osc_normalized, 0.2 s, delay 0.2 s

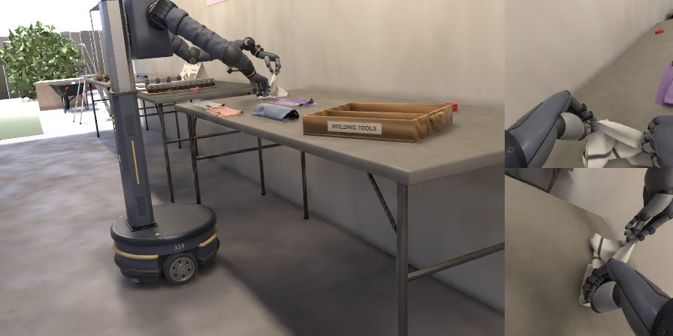R 562 -62 814, 13 -10 -99, 85 53 6, 0, tips 15 47 120, 20 55 124, 4 56 123, -12 55 122, -28 57 110. L 686 0 925, 0 -35 -94, -86 49 -18, 0, tips 15 -40 126, 21 -54 126, 3 -49 127, -13 -47 122, -27 -49 109. Base. Camera -507 -2321 1086, 39 89 -25, 90 -42 -8

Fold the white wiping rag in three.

[0.004, -0.005, 0.040, 0.023, 0.011, -0.024, 1.00, 0.001, 0.015, 0.001, 0.001, -0.007, -0.003, 0.000, -0.010, 0.002, 0.000, -0.007, 0.000, 0.000, -0.006, 0.000, 0.000, 0.000, 0.000, 0.000, 0.000, 0.000, 1.00, 0.000, 0.000, 0.000, 0.000, 0.000, 0.000, 0.000, 0.000, 0.000, 0.000, 0.000, 0.000, 0.000, 0.000, 0.000, 0.000, 0.000, 0.000]
